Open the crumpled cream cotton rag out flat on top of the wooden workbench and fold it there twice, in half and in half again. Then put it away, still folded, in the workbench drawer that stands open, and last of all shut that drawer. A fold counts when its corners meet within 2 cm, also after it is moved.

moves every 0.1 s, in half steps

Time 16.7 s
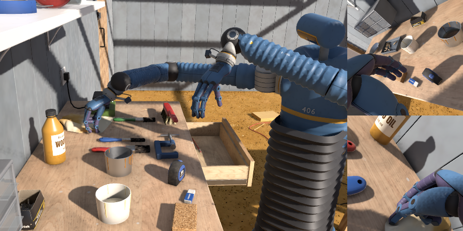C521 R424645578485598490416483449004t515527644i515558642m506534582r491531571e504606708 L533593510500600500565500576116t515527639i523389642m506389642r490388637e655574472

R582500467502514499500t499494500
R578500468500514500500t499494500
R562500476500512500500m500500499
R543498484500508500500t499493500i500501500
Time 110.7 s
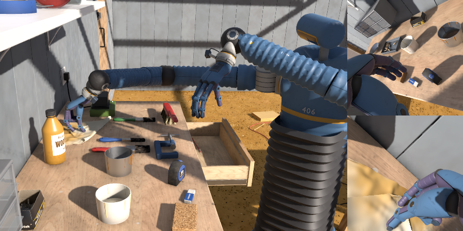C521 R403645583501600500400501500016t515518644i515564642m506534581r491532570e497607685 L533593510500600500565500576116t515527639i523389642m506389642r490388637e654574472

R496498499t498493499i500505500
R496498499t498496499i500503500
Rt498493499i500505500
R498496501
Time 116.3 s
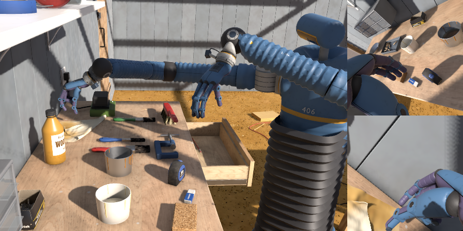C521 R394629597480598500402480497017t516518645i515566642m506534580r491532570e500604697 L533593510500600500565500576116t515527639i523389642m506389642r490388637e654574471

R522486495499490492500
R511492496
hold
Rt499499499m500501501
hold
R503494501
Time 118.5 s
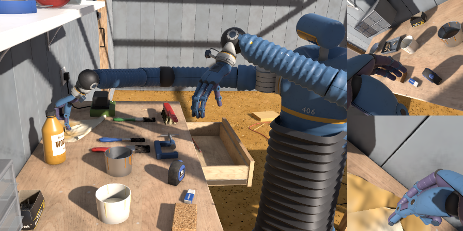C521 R390645586497600500400497501005t516527645i515559642m506535580r491531570e496607680 L533593510500600500565500576116t515527639i523389642m506389642r490388637e654574472

Ri500495500
Ri500495500
Rt499503499i500495500
Rt499503499i500495500
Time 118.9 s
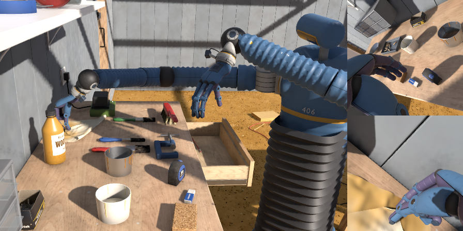C521 R390645586497600500400497501000t516529644i515554642m506535580r491531570e496607680 L533593510500600500565500576116t515527639i523389642m506389642r490388637e654574472

Rt499504499i500495500
Rt499505500i500495500
Rt499505500i500494500
Rt499505499i500494499
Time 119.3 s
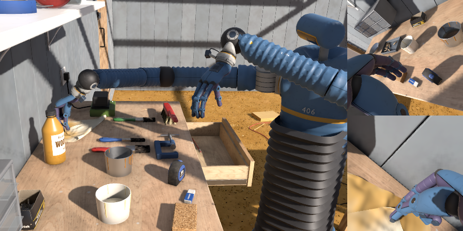C521 R390645586497600500400497501000t516532644i515548643m506535580r491531570e496607680 L533593510500600500565500576116t515527639i523389642m506389642r490388637e654574472

Ri500494499
Ri500494499
Rt499505500i501494498
Rt500517498i503483491m500499497r500501497
Rt501530495i506473484m500500496r500500496
Rt501534494i506471482r500500496
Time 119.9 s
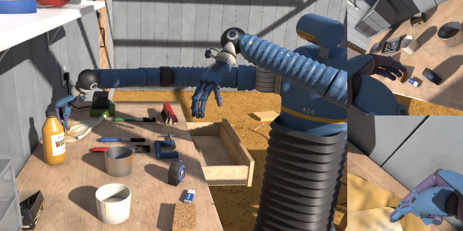C521 R390645586497600500400497501000t516533644i515545643m506535579r491532568e496607680 L533593510500600500565500576116t515527639i523389642m506389642r490388637e654574472

Rm500500496r500501496
Ri506472483r500501496
Rm501500496
Rr500501497
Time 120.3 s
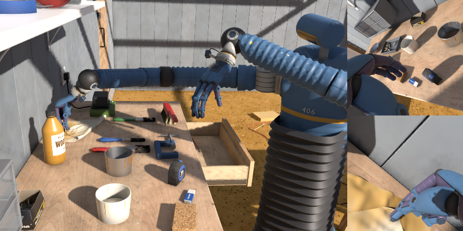C521 R390645586497600500400497501000t516534644i515545642m506536577r491533563e496607680 L533593510500600500565500576116t515527639i523389642m506389642r490388637e654574472

Rm500500496r500501497
Rr500501497
Rr500501497
R504496499m500500496
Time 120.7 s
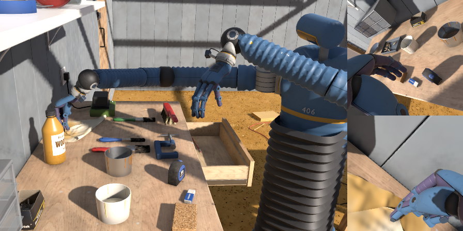C521 R390645586497600500400497501000t516534644i515545642m506537576r491534559e496607680 L533593510500600500565500576116t515527639i523389642m506389642r490388637e654574472

Rr500502498
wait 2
Rt501532494m500500496
Ri506471483
hold
Rm500500496
hold
Rt501532494
Rm501500496
hold
Rt501532494
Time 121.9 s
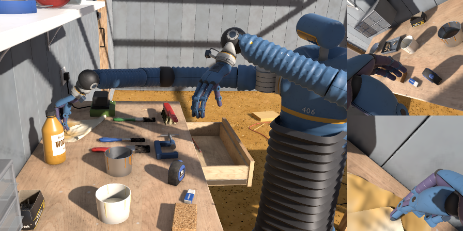C521 R390645585497600500400497501000t517535644i515545643m507538572r491536558e496607680 L533593510500600500565500576116t515527639i523389642m506389642r490388637e654574471

R506492500m500500496
R510484499500502506500
R518472496501502510500i506470482
R528458495502504512500
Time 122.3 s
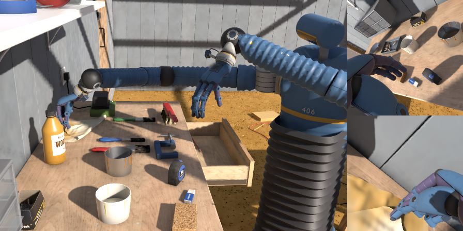C521 R392642585492600500400492502000t517535644i515545643m506538571r491536558e497607681 L533593510500600500565500576116t515527639i523389642m506389642r490388637e654574471

R535450493500504513500m500500496
R531456492499504511500e499488504
R523470495
hold
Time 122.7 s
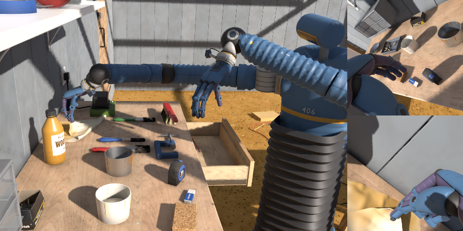C521 R397634584486599500401486505000t517535644i515545643m506538569r491536558e497604685 L533593510500600500565500576116t515527639i523389642m506389642r490388637e654574471

hold
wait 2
Rm500499497
hold
hold
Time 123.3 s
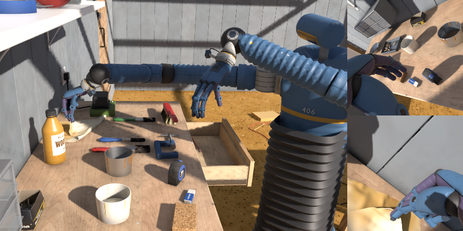C521 R397634584486599500401486505000t517535644i515545643m506537568r491536558e497604685 L533593510500600500565500576116t515527639i523389642m506389642r490388637e654574471

hold
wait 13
R506492500501500502500
R514484498
R528474495501502504500
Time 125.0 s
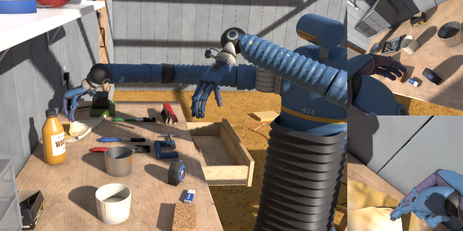C521 R398634584486599501401486505000t517535644i515545643m506537568r491536558e497604685 L533593510500600500565500576116t515527639i523389642m506389642r490388637e654575471

R548460491501502508500
R565452487500502513500
R580458482501504515500
R588470480502504514500
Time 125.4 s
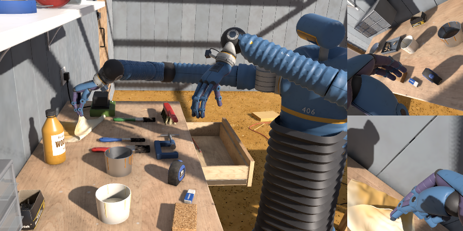C521 R410626581477597501403477507000t517535644i515545643m506537568r491536558e498603689 L533593510500600500565500576116t515527639i523389642m506389642r490388637e654574471

R591490477503502516500e503504510
R589508477501502516500e502508508
R586524479501502516500e502510506
R580538480501500516500
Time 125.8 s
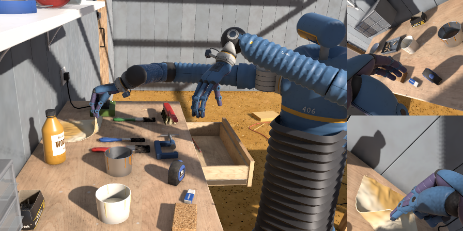C521 R428627576465594503407465508000t517535644i515545643m506537568r491536558e499604693 L533593510500600500565500576116t515527639i523389642m506389642r490388637e654574472

R570544482502500518500
R565550485503500516500
R557550488502500514500
R547546489502500512500
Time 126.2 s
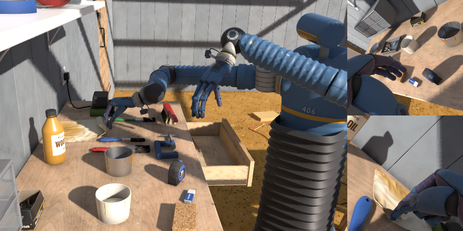C521 R441638573454589504412454507000t517535644i515545643m506537568r491536558e499609693 L533593510500600500565500576116t515527639i523389642m506389642r490388637e654574472

R534536493501500508500
R520522496499500504500i506471483
R510508499501500502500t500522497i504480488m500499501r500498503e498500494
Rt498503500i501499496m500498505r500496508
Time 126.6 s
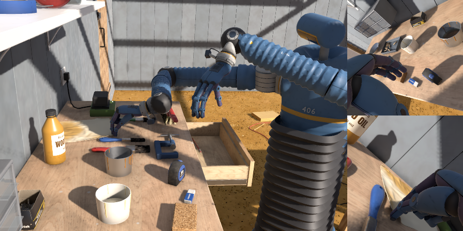C521 R445644572450587504414450507000t517535644i515546643m506537568r491536558e499611693 L533593510500600500565500576116t515527639i523389642m506389642r490388637e654574472

Rt498491501i500512499m500498510r500497508
Rt498487500i500513499m500499506r500499507
R503496501t497487500i500512500r500499506
Rt498494500i500505501m500500503
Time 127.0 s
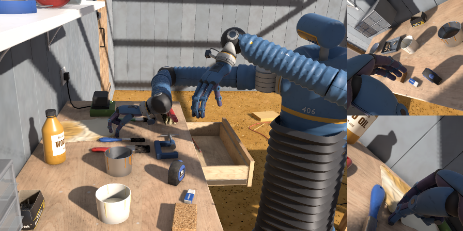C521 R445644572450587504414450507005t517527644i515559642m506535574r491532568e499610693 L533593510500600500565500576116t515527639i523389642m506389642r490388637e654574472

Ri500500501
R502494499t498494500i500501500
R502480499t497492500m501500503
R503462501t497494500i500500499
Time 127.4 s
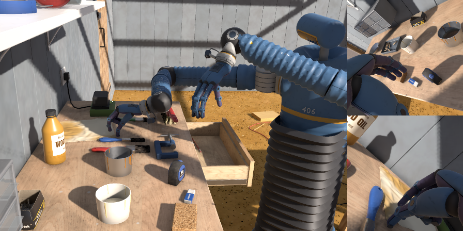C521 R445642572450587504414450507011t516522645i515561642m506534576r491531570e499610693 L532593510500600500565500576116t515527639i523389642m506389642r490388637e654574472

R497438509499498498500t498495500i500503500m500500503
R490426520501496491500t499496500i500504501
R479428538501492483500t499497500
R467440555501488477500i500502500m501500503
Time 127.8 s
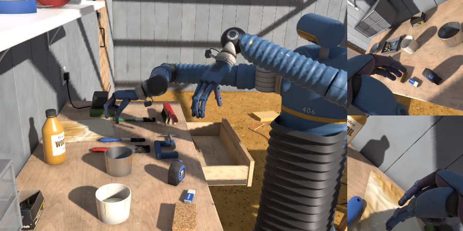C521 R441628578458591503409458503015t516519645i515565643m506533577r491531570e500606697 L533593510500600500565500576116t515527639i523389642m506389642r490388637e654574472

R459448568502486472500m501501503e518474555
R456450571500486468500
R455450569500484468500
R457456569500484468500
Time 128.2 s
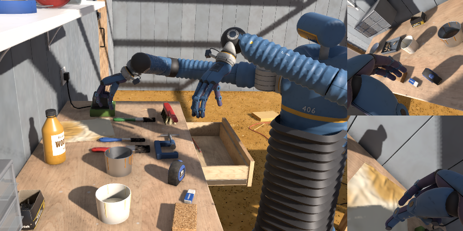C521 R433620592480598500402480492015t517519645i515565642m506533578r491531570e504601709 L533593510500600500565500576116t515527639i523389642m506389642r490388637e654574472

R456454567501486470500t498499499m500501503
R460456564502486472500
R470464550501488479500m500501503
R481474533499492485500
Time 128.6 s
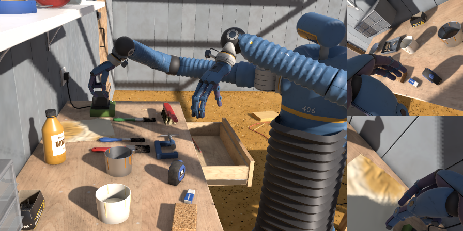C521 R426612604498600500402498483015t517520645i515565642m506534579r491531570e506599713 L532593510500600500565500576116t515527639i523389642m506389642r490388637e654574472

R492484515
hold
R503496501
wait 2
Rt499498499m500501503
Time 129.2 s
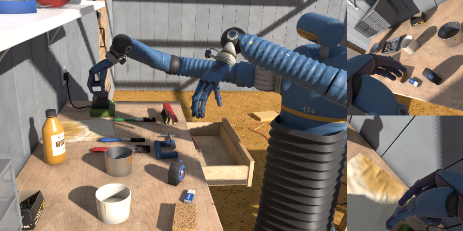C521 R425612606500600500402500482015t517520645i515565642m506534579r491531570e506599713 L533593510500600500565500576116t515527639i523389642m506389642r490388637e654574471

R506500494501504502500t499503499i500497500
R513510483501508504500i500495500
R522526465501514508500
R530540450501520515500t499502499i500497499m500499500e490510476
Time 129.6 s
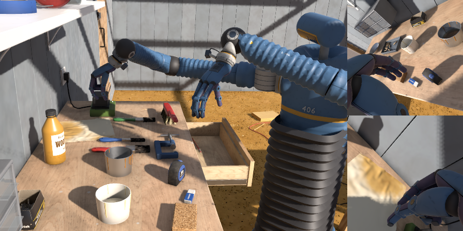C521 R427616601495600500401495490008t517525644i515561642m506535581r491531570e505599711 L533593510500600500565500576116t515527639i523389642m506389642r490388637e655574471

R537550438501526516500t499498499i500498500m500500501e483512461
R541556432502528518500e480514450
R541558432502530518500t498496499
R539548433499528517500
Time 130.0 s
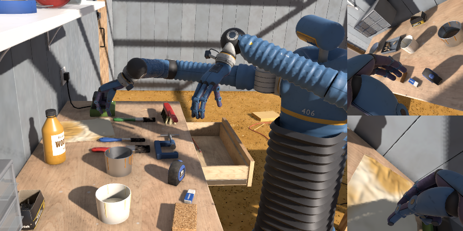C521 R433627588484599503402484508006t517526644i515560642m506535581r491531570e501602702 L532593509500600500565500576116t515527639i523389642m506389642r490388637e654576471

R535546445501524515500
R527534460501518510500
R515518476500510506500
hold
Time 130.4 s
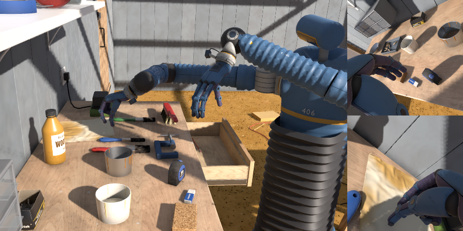C521 R438635579476597505405476521006t517526644i515560642m506535581r491531570e499605693 L533593510500600500565500576116t515527639i523389642m506389642r490388637e654575472

L503496501
hold
R504496501
R497496499500498500500t499494499i500502500
R487494494499492498500t499491498i500505500 L504496499
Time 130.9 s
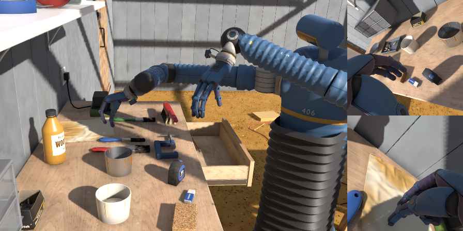C521 R438636579477597505405476521007t517526644i515560642m506535581r491531570e499605692 L533593510500600500565500576116t515527639i523389642m506389642r490388637e654575472

R472492486501482496500
R458490480502472493500
R446488475501466491500
R443488474499462490500
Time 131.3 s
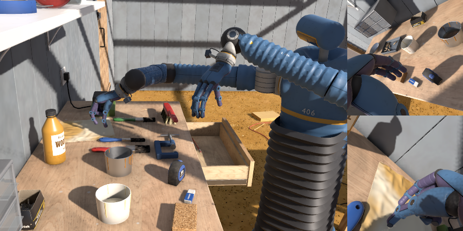C521 R429635575481598503402481503011t517524644i515565642m506535581r491531570e498605691 L533593510500600500565500576116t515527639i523389642m506389642r490388637e654575472

R443488474499462490500
R443490472499462492500e494494475
R442490470499462492500
R442490470499462492500
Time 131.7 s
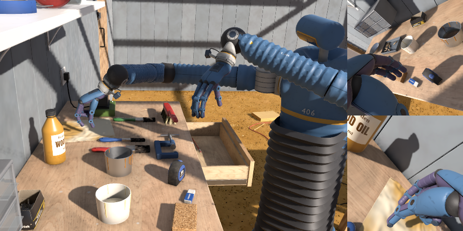C521 R417634569489599499404489475011t517524644i515565642m506535581r491531570e497604687 L533593510500600500565500576116t515527639i523389642m506389642r490388637e654575471

R442496470501462491500
R441502468501462491500
R441506467504464492500 L503498501
R441506467504464492500
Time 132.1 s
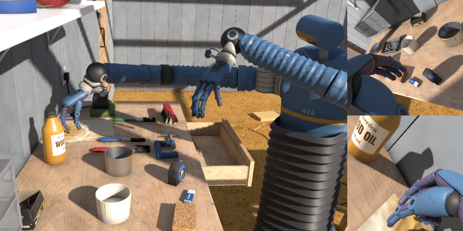C521 R404635562497600499414497450011t517524644i515565642m506535581r491531570e495604675 L533593510500600500565500576116t515527639i523389642m506389642r490388637e654575472

R445508467504464492500
R448512470504468492500
R463522476503474497500
R481532487502484499500
